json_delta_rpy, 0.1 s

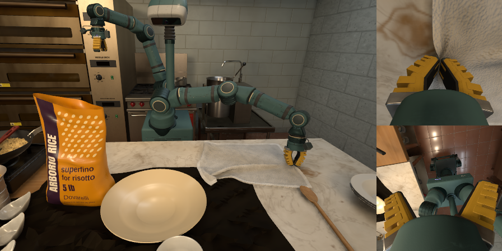R 391 48 448, 0 0 -100, 0 -100 0, 87. L -523 550 16, 3 16 -99, 98 -22 0, 1. Camera 5 1302 490, -8 -93 -36, -100 8 2

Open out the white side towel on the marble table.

{}
